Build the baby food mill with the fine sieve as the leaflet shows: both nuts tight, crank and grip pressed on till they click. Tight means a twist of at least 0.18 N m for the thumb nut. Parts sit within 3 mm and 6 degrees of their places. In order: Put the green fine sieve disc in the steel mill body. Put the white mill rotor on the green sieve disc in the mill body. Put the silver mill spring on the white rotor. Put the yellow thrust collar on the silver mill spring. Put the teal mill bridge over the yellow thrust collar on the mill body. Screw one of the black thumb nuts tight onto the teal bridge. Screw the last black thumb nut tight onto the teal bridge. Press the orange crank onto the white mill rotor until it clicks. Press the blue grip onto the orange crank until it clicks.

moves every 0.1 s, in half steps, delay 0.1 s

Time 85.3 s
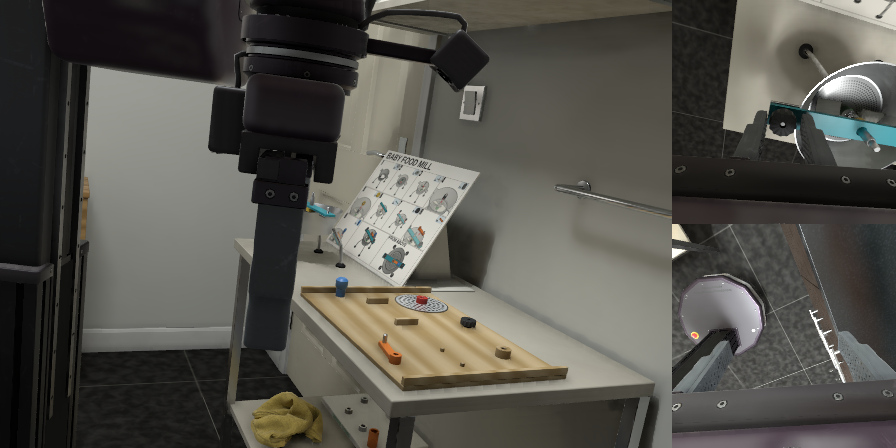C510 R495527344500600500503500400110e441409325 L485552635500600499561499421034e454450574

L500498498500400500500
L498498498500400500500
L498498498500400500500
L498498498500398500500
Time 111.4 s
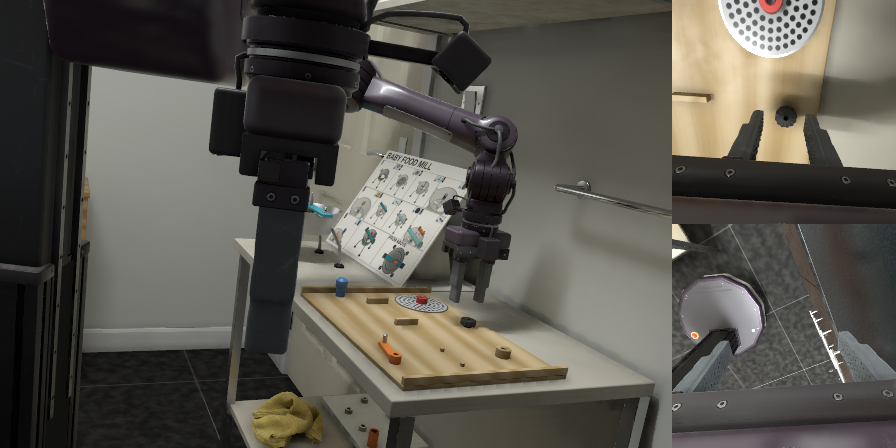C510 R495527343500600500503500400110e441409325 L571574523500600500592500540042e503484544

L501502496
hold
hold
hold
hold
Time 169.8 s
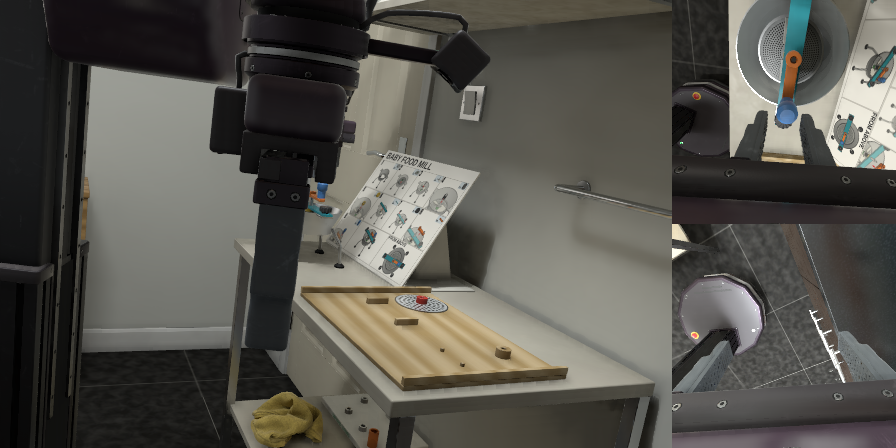C510 R495527344500600500503500400110e441409325 L498534599500600500590500543033e436440571

L432472427
L432484427
L440490436
L453494449
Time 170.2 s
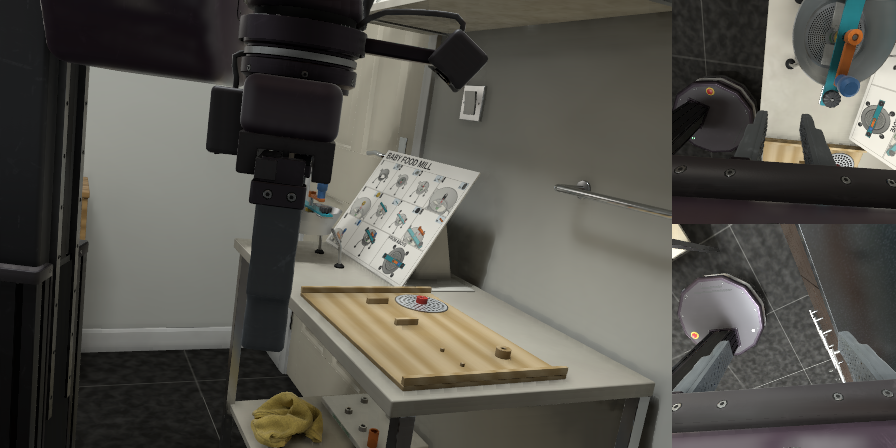C510 R495527343500600500503500400110e441410325 L484529584500600501590499543033e421432564

L465496463
L476496477
L487498489
hold
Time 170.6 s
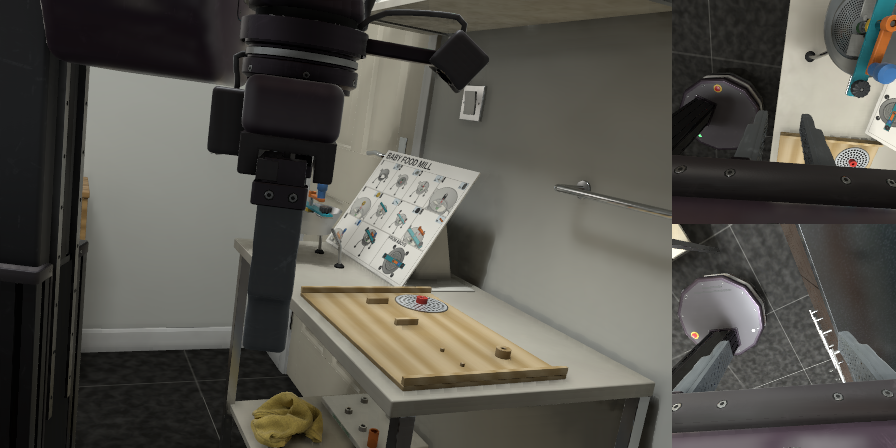C510 R495527343500600500503500400110e441410325 L477528577500600500590500543033e413428558

hold
hold
hold
hold
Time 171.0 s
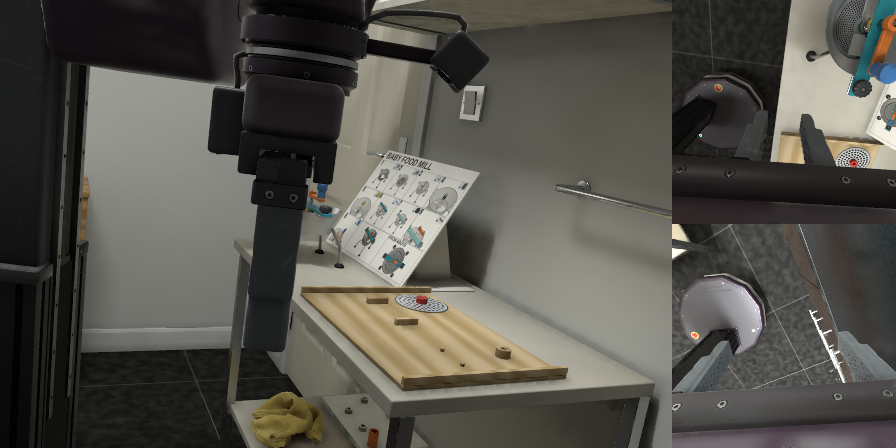C510 R495527344500600500503500400110e441410325 L477528577500600500590500543033e413428558

hold
hold
hold
hold
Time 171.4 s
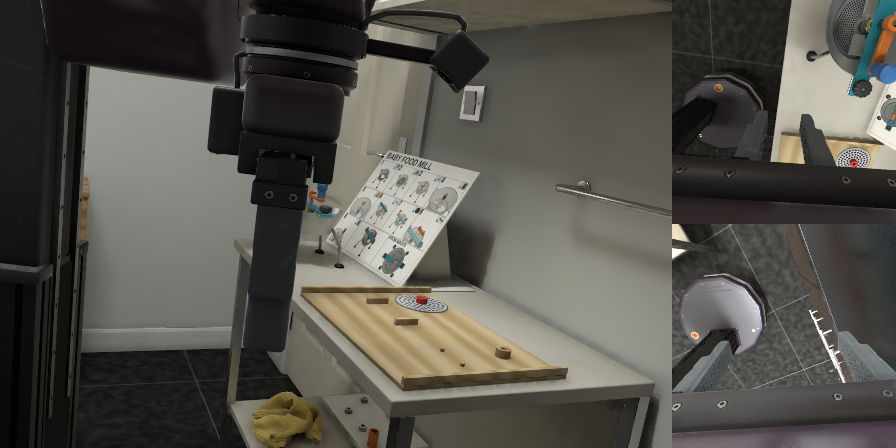C510 R495527343500600500503500400110e441410325 L477528577500600500590500543033e413428558

hold
hold
hold
hold
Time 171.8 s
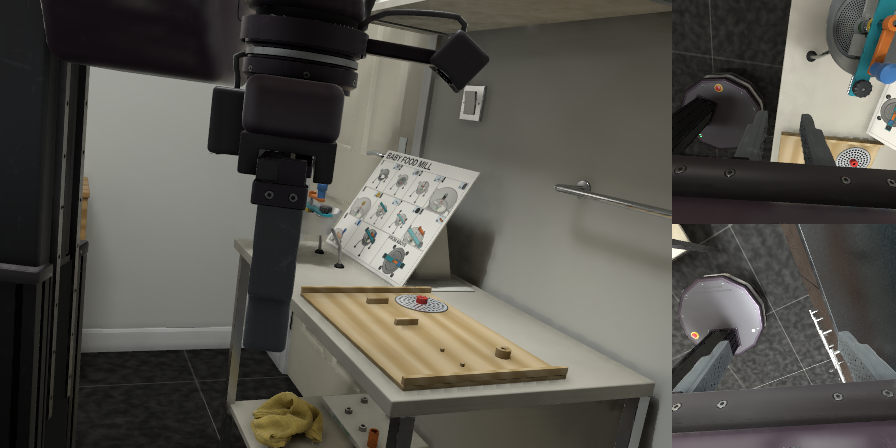C510 R495527343500600500503500400110e441410325 L477528577500600500590500543033e413428558

done
